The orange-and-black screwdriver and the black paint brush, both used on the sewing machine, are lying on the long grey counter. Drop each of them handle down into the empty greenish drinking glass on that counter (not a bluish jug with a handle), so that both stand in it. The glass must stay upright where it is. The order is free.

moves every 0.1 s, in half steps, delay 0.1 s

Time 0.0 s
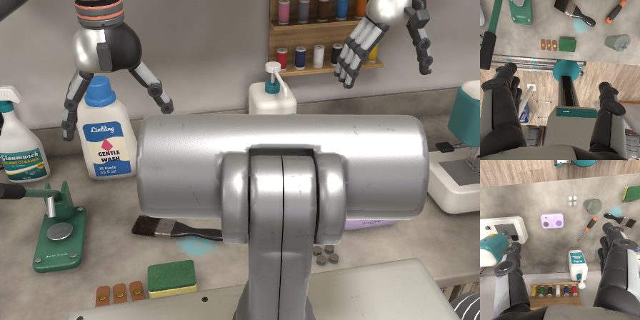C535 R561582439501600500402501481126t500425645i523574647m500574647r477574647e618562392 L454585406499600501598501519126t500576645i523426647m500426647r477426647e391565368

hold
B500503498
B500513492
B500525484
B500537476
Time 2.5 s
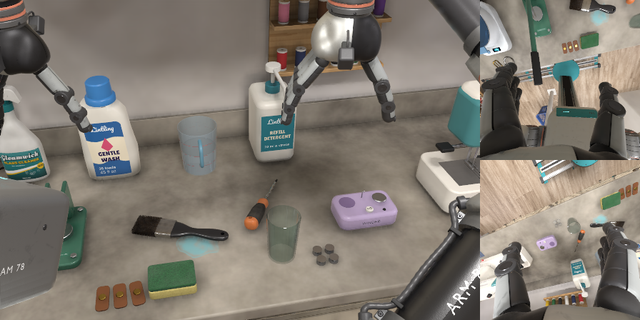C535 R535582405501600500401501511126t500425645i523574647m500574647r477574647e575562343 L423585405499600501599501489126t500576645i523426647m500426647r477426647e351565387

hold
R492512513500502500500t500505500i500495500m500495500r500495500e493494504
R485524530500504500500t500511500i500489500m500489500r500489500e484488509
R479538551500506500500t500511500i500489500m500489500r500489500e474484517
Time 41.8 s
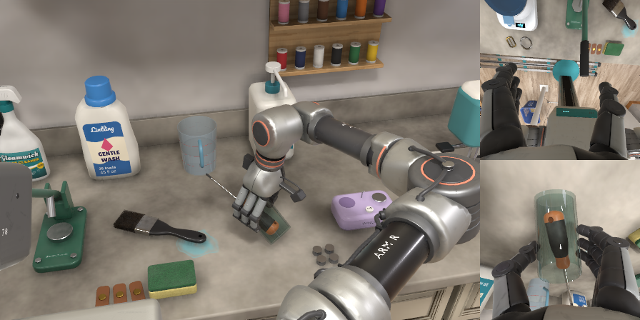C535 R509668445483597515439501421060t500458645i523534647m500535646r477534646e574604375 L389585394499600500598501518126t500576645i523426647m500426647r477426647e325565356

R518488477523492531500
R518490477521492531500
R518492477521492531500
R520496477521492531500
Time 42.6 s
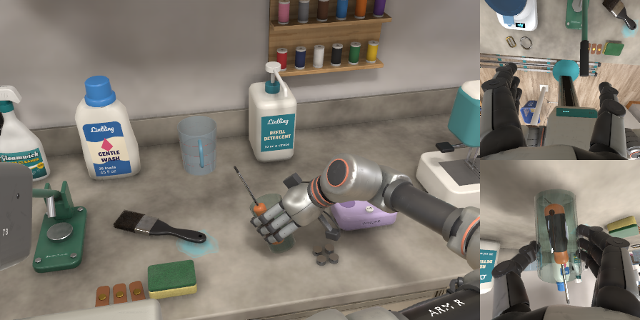C535 R516666436438570537449500414060t500458645i523534647m500535646r477534646e592612344 L389585394499600501598501518126t500576645i523426647m500426647r477426647e325565356

R522506482519494532500
R522506482518494530500
R518508486517494528500
R515508489514496523500
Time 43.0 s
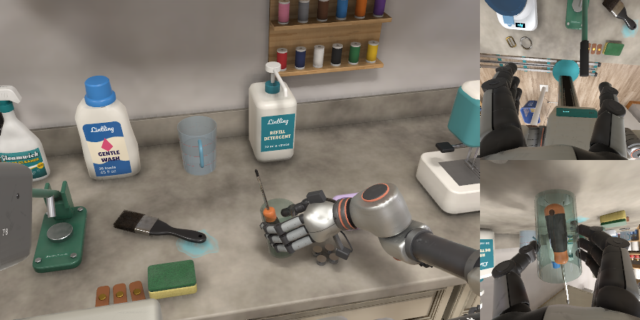C535 R520667432423548541453501412060t500458645i523534647m500535646r477534646e595612335 L389585394499600501598501518126t500576645i523426647m500426647r477426647e325565356

R511504494509498516500
R506500498
hold
hold
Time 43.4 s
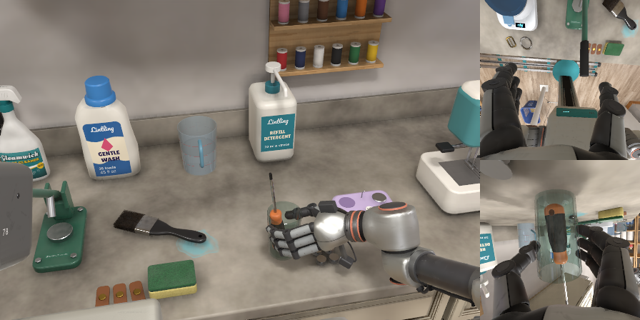C535 R522668432419541542454501411060t500458645i523534647m500535646r477534646e595613334 L389585394499600500598501518126t500576645i523426647m500426647r477426647e325565356

R499504498
R499508496
R499508496
R499508498
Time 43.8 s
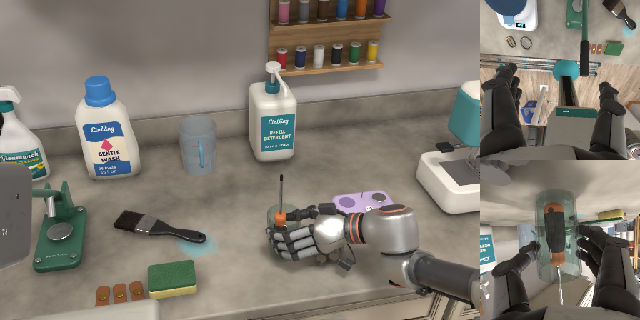C535 R522669431419541542454501411060t500458645i523534647m500535646r477534646e595613334 L389585394499600500598501518126t500576645i523426647m500426647r477426647e325565356

R497506499
R497504499
R500504500
R500504500
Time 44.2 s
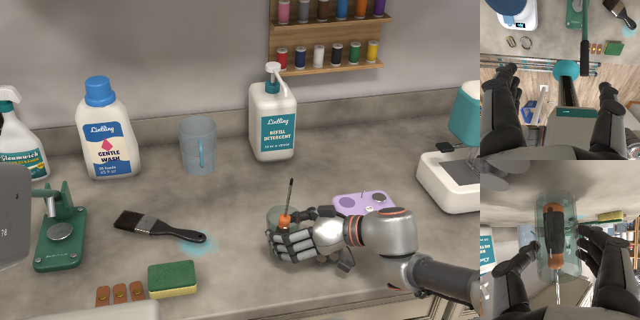C535 R521670431419541543454501411060t500458645i523534646m500535646r477534646e595613334 L388585394499600501598501518126t500576645i523426647m500426647r477426647e325565356

hold
hold
Rt500509499i500495499m500495499r500496499
Rt500499500i500499500m500499500r500499500
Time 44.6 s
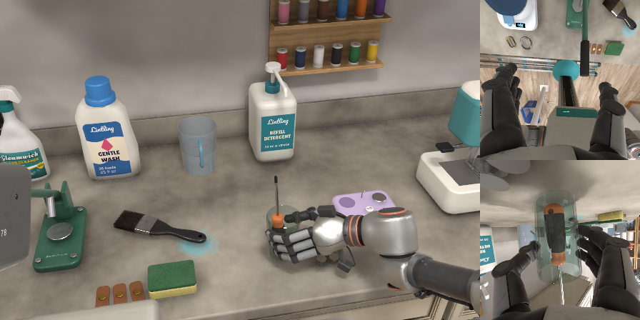C535 R521670431419541543454501411060t500458645i523534646m500535646r477534646e595613334 L388585394499600501598501518126t500576645i523426647m500426647r477426647e325565356

R500502500i500501500m500501500r500501500
Rt500499500i500502500m500502500r500502500
Rt500499500i500503500m500503500r500503500
Rt500498500i500503500m500503500r500503500
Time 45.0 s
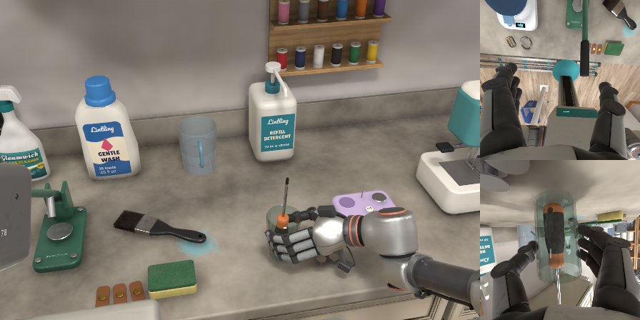C535 R521670431419541542454501411064t500455645i523536646m500537646r477536646e595613334 L388585394499600501598501518126t500576645i523426647m500426647r477426647e325565356

Rt500491500i500511500m500510500r500512500
R500500500501500502500t500487500i500516500m500515500r500516500
Rt500489500i500515500m500514500r500515500
Rt500495500
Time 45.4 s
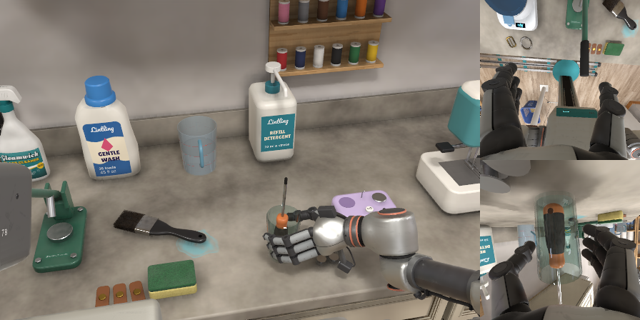C535 R521670431419541542454501411087t500446645i523550647m500550647r477550647e595613334 L388585394499600501598501518126t500576645i523426647m500426647r477426647e325565356

hold
hold
Rr500501500
hold
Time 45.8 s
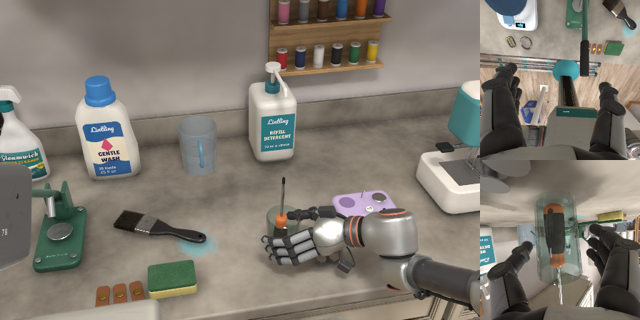C535 R521670431419540543454501411091t500445645i523554647m500554646r477553646e595613334 L389585394499600501598501518126t500576645i523426647m500426647r477426647e325565356

hold
hold
hold
R500498500
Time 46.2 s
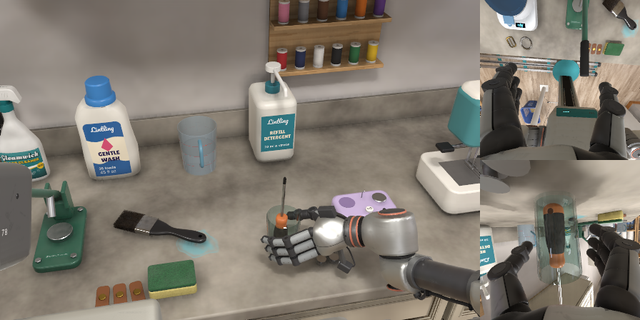C535 R521670431419540543454501411091t500445645i523554647m500554646r477554646e595613334 L389585394499600501598501518126t500576645i523426647m500426647r477426647e325565356

hold
R503496497
R514490491
R530480484
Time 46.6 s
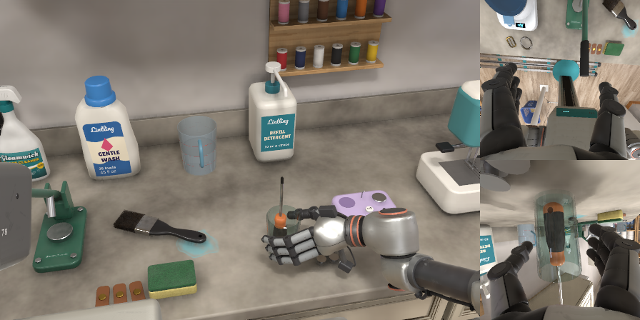C535 R523669430419540543454501411091t500445645i523554647m500554646r477554646e595612333 L388585394499600500598501518126t500576645i523426647m500426647r477426647e325565356

R546462474
R560442466e507488439
R558436466e506490439
R545444477e505494456
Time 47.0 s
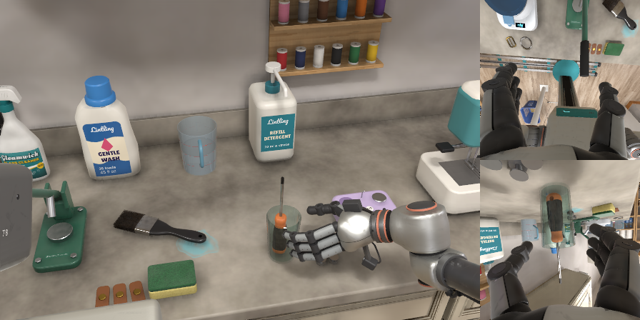C535 R534658424419541543453501412091t500445645i523554647m500554646r477554646e597610320 L389585394499600501598501518126t500576645i523426647m500426647r477426647e325565356

R528462489e503496476
R510484497e499496492
hold
hold
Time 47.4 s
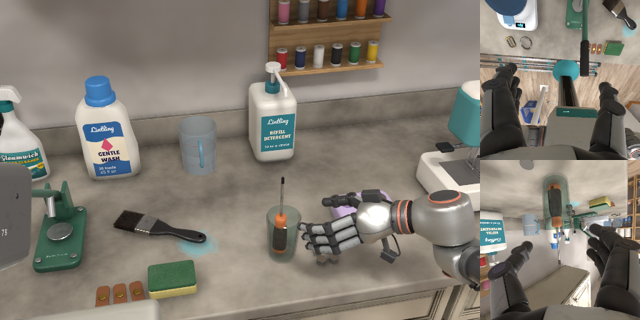C535 R538653422419541543454501411091t500445645i523554647m500554646r477554646e597609317 L388585394499600500598501518126t500576645i523426647m500426647r477426647e325565356

hold
R505482496t500505500i500495500m500494500r500495500
R508462493
R503438491i500495500r500495500
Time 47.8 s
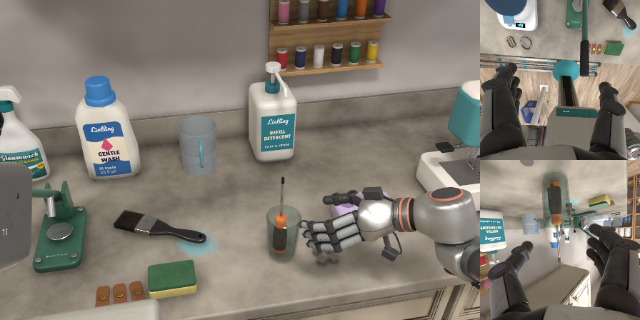C535 R539649421419541543454501411085t500447645i523551647m500550646r477551646e597608316 L389585394499600500598501518126t500576645i523426647m500426647r477426647e325565356

R494420489502496499500t500503500i500495500m500494500r500495500
R482420491507488496500i500495500r500495500
R472430497511480494500t500502500
R463448504517472494500t500503500i500497500r500497500
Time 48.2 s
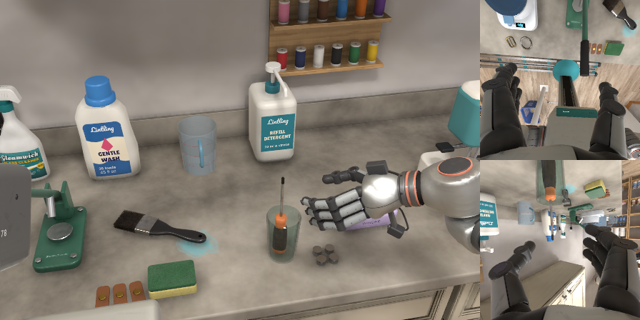C535 R535632419417541538461506408077t500450645i523546647m500545646r477546646e597606315 L388585394499600501598501518126t500576645i523426647m500426647r477426647e325565356

R460464507523464493500t500504500
R456474506524458490500t500501500m500498500
R454478507524458490500t500507500i500495500m500495500r500495500
R451482510524458490500t500501500i500499500m500499500r500499500
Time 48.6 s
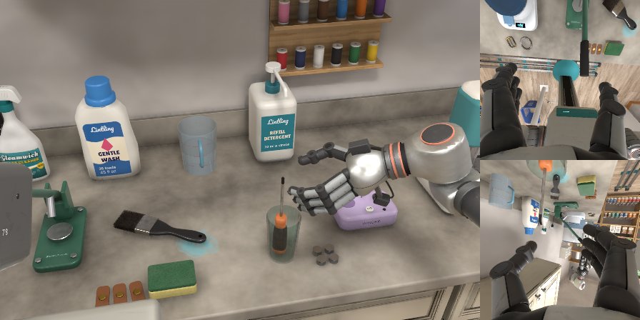C535 R526625420411542520491525404073t500452645i523544647m500543646r477544646e596608328 L389585394499600501598501518126t500576645i523426647m500426647r477426647e325565356

R449484510525458488500t500507500i500497500m500497500r500497500
R445488512525458488500t500499500i500502500m500502500r500502500
R443490512524458490500t500499500
R442494515524458490500t500498500
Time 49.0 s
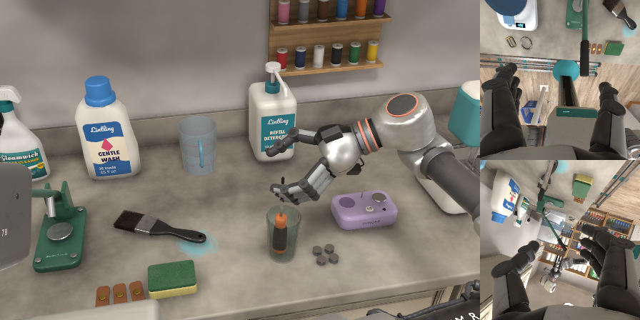C535 R514622423412548499524543413070t500455645i523543647m500542646r477543646e592610346 L389585394499600501598501518126t500576645i523426647m500426647r477426647e325565356

R438498516525458488500
R435500519525458488500e459496587
R433500520524458490500e454490584
R430504518524458490500
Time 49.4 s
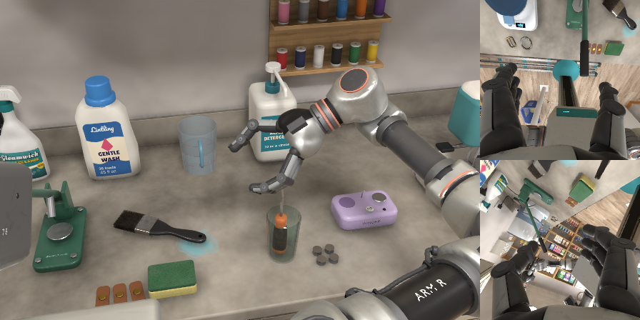C535 R500622427420557482553554435071t500455645i523544647m500543646r477544646e582610365 L389585394499600501598501518126t500576645i523426647m500426647r477426647e325565356

R430508518525458488500
R430510518525460488500
R430510518526460489500
R432514518526458489500
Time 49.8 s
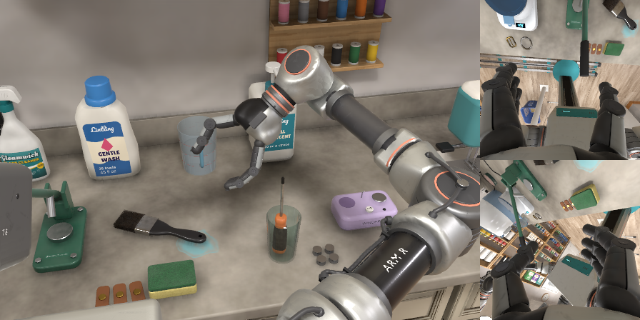C535 R484625431433568470574559467071t500454645i523544647m500543646r477544646e568608382 L389585394499600500598501518126t500576645i523426647m500426647r477426647e325565356

R437516518525458488500
R437520520525460488500
R438524522526460489500
R440528522526458489500e428478542
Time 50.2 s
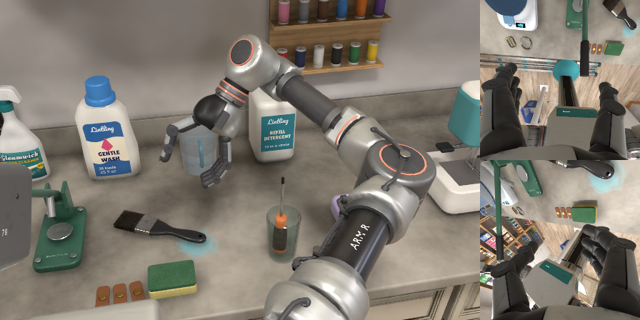C535 R470629435450579465584555504071t500454645i523544647m500543646r477544646e552605394 L388585394499600500598501518126t500576645i523426647m500426647r477426647e325565356

R442528521525458488500e424480539
R442528523525460488500e423486535
R445532526526460489500e424484531
R447536526528458489500
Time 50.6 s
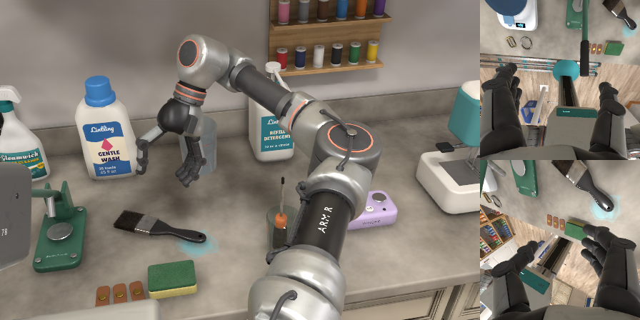C535 R458636440468589468580543541071t500454645i523544647m500543646r477544646e535601402 L388585394499600500598501518126t500576645i523426647m500426647r477426647e325565356

R450540522528458489500
R455544523526460489500
R460548526526460489500
R464550526526460489500
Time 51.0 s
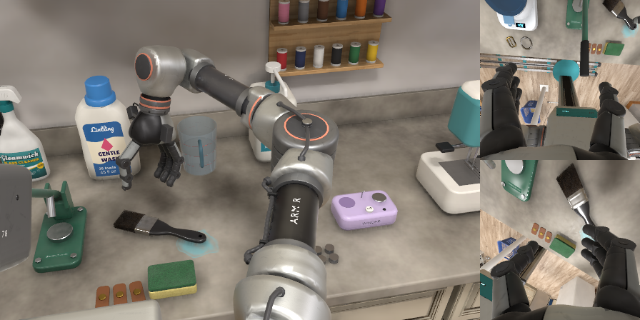C535 R448646446485597479565526572071t500454645i523544647m500543646r477544646e521601406 L388585394499600500598501518126t500576645i523426647m500426647r477426647e325565356

R471554526526458489500
R477556526526460489500
R481558525524464490500
R485564519520470491500
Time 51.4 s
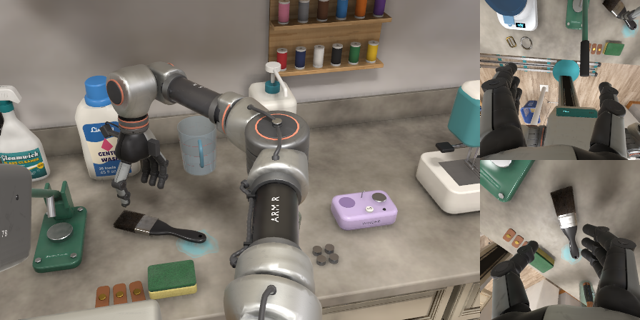C535 R442658452497600494541507591071t500454645i523544647m500543646r477544646e512602407 L388585394499600501598501518126t500576645i523426647m500426647r477426647e325565356

R490568514515478495500
R494558508510488497500
R499544503504496499500
R500522500
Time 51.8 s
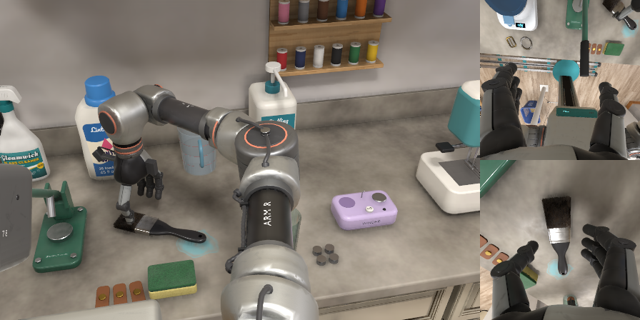C535 R441671454501600501531499595071t500454645i523544647m500543646r477544646e510607408 L389585394499600500598501518126t500576645i523426647m500426647r477426647e325565356

R502508499
hold
hold
R499514498
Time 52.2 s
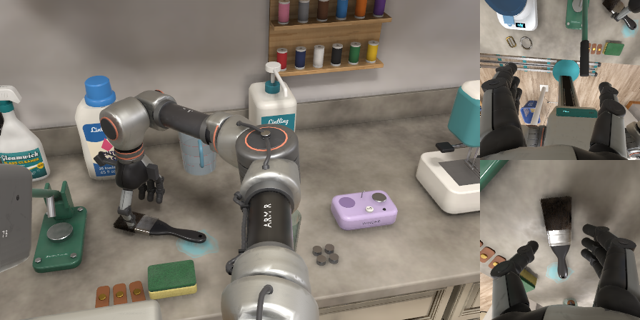C535 R441672454500600501531498595071t500454645i523544647m500543646r477544646e510608408 L389585394499600501598501518126t500576645i523426647m500426647r477426647e325565356

R501530497
R503538495
R503540495
R501534497
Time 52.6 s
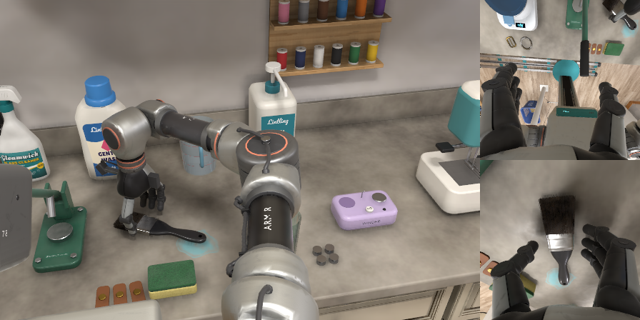C535 R441680453500600501531499595071t500454645i523544647m500543646r477544646e511612408 L389585394499600501598501518126t500576645i523426647m500426647r477426647e325565356

R502522499
R500512500
R500504500
hold
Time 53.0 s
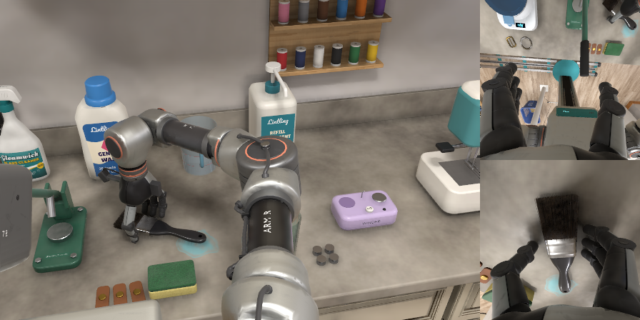C535 R441682453500600501531499595071t500455645i523544647m500543646r477544646e511613408 L389585394499600501598501518126t500576645i523426647m500426647r477426647e325565356

hold
Rt500506500i500494500m500494500r500494500
Rt500511500i500489500m500489500r500489500
Rt500512500i500488500m500488500r500488500
Rt500512500i500488500m500488500r500488500
Rt500512500i500489500m500489500r500489500
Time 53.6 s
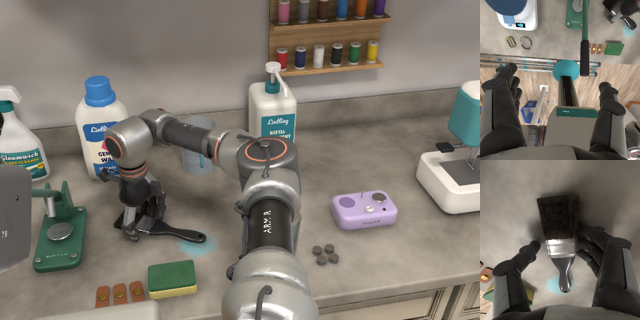C535 R441682453500600501531499595055t500461645i523534647m500534646r477534647e511614408 L388585394499600501598501518126t500576645i523426647m500426647r477426647e325565356

Rt500512500i500495500m500495500r500495500
Rt500500499i500495500m500501500r500501500
Rt500512498i500495499m500495499r500495499
Rt500523493i500489497m500488497r500487497
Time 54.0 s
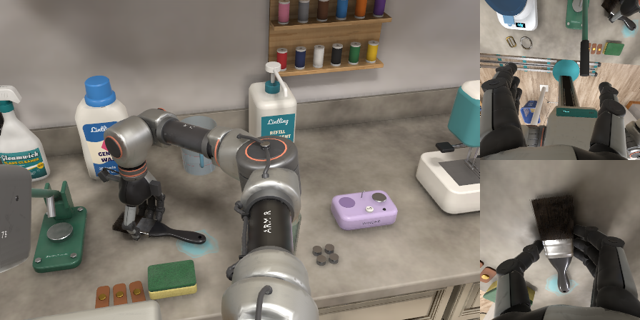C535 R441682453500600501531499595049t500464645i523528647m500530647r477531647e511614408 L388585394499600501598501518126t500576645i523426647m500426647r477426647e325565356

Rt500533488i500484495m500482495r500482495
Rt500532489
R501502502t500532489i500484495m500483495r500482495
R501498502
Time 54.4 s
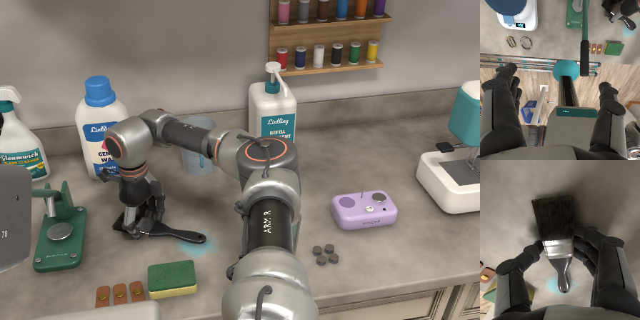C535 R441682453500600501531499595045t500466644i523527647m500528646r477529647e511614408 L388585394499600501598501518126t500576645i523426647m500426647r477426647e325565356

R501496502
R501488502
R500476500
R500462500
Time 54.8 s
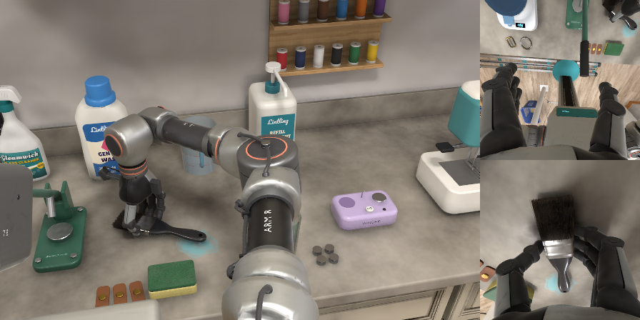C535 R441680453500600502531499595045t500466644i523527646m500528646r477529647e511612408 L389585394499600500598501518126t500576645i523426647m500426647r477426647e325565356

R498448501
R498444501
R500452500
R500464500
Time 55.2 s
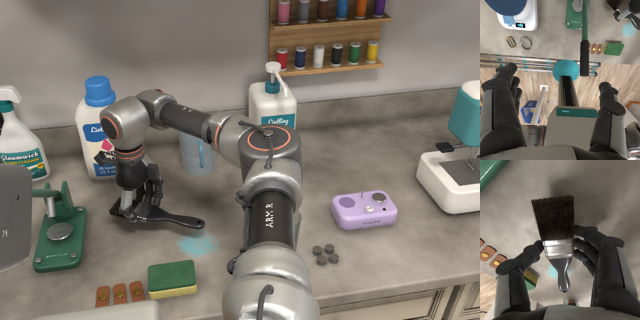C535 R441669453500600502531498595045t500466644i523527646m500528646r477529647e511607408 L388585394499600501598501518126t500576645i523426647m500426647r477426647e325565356

R500476500
R500486500
hold
hold
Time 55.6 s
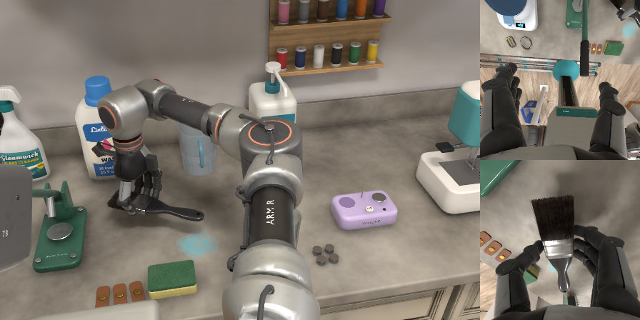C535 R441665453500600502531498595045t500466644i523527646m500528646r477529647e511605407 L389585394499600501598501518126t500576645i523426647m500426647r477426647e325565356

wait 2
R507484489504504505500
R515464474511508513500
R529444461518510522500
R545430452521514527500e620468467
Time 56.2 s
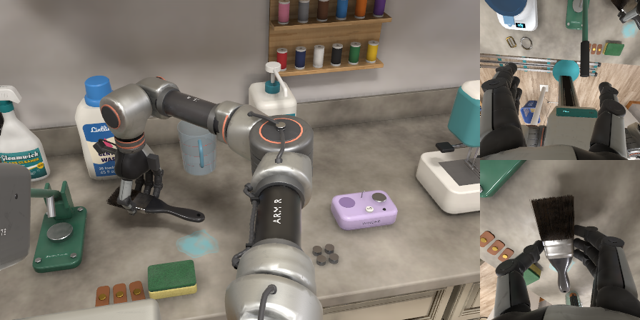C535 R443660450494600507535495594045t500466644i523527646m500528646r477529647e524602405 L388585394499600500598500518126t500576645i523426647m500426647r477426647e325565356

R560424451524516530500
R571422452525516532500
R583428456525516532500
R590434460524516530500
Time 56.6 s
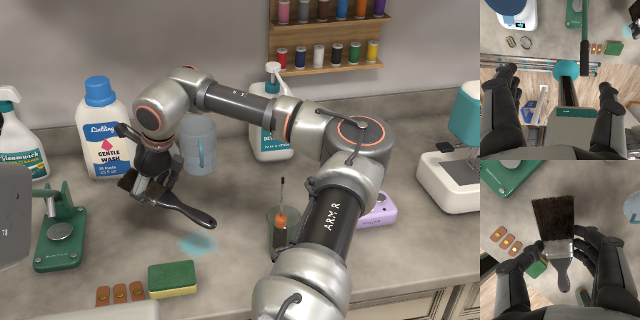C535 R457643440473592529548487587045t500466644i523527646m500528646r477529647e554597392 L388585394499600501598500518126t500576645i523426647m500426647r477426647e324565356

R595438463523516531500
R598442466523514531500
R603448467522514529500
R608450469524516530500
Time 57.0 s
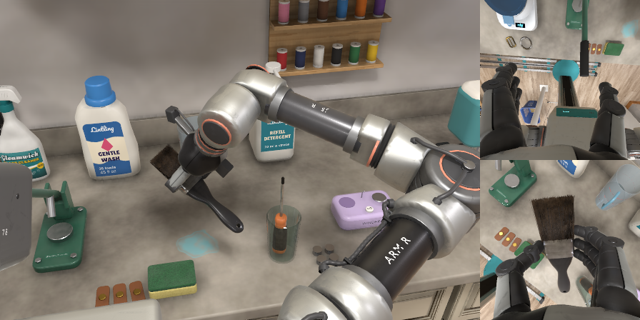C535 R478630432458577549561484578045t500466644i523527646m500528646r477529647e580602368 L389585394499600501598500518126t500576645i523426647m500426647r477426647e324565356

R609454473524516530500
R610460475525516532500
R606464478528516533500
R603468479528518535500e530532339 Le500500500
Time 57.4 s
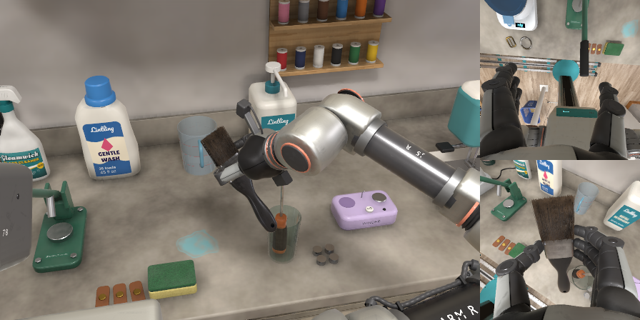C535 R502619426450554568574486566045t500466644i523527646m500528646r477529647e595608332 L389585394499600501598501518126t500576645i523426647m500426647r477426647e325565356

R593476482531518536500
R582486486531518536500
R565498492528518535500
R545504496528518533500
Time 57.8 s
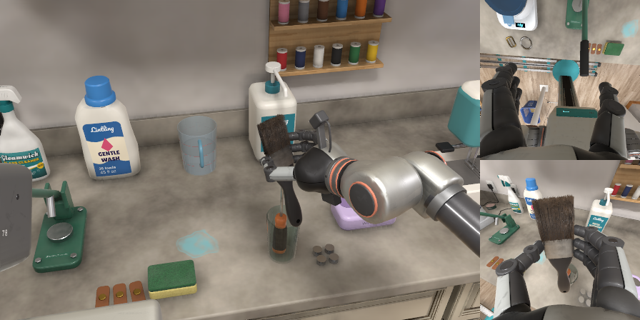C535 R522614423450523584585494552045t500466644i523527646m500528646r477529647e596614304 L389585394499600501598501518126t500576645i523426647m500426647r477426647e325565356

R527506498521514527500
R512506498514508517500
R504504499507504508500
hold
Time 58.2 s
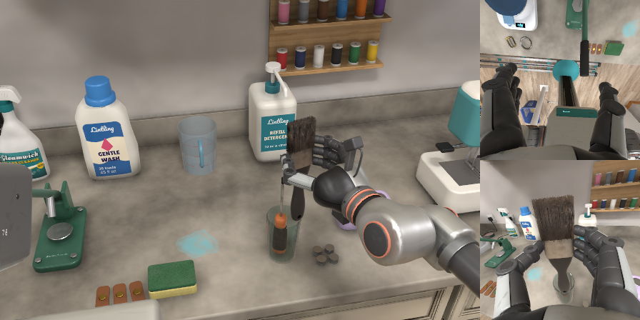C535 R528615422456503590590502544045t500466644i523527646m500528646r477529647e595616299 L389585394499600500598501518126t500576645i523426647m500426647r477426647e325565356

hold
hold
R495500510502500499500e506454517 Le500500500
R488504521e507422535 Le500500500
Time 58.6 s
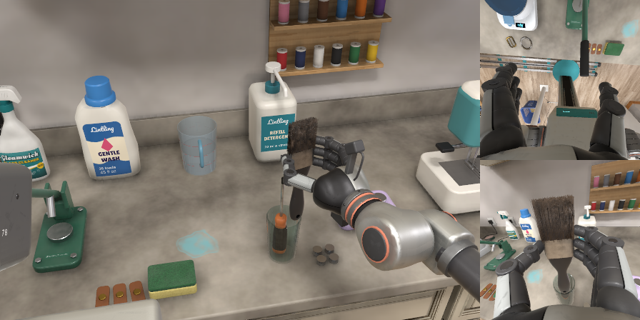C535 R527615423456502590590502544045t500466644i523527646m500528646r477529647e596612300 L389585394499600501598501518126t500576645i523426647m500426647r477426647e325565356

R487512523e503446541
R494516519
R499518509
R500520500
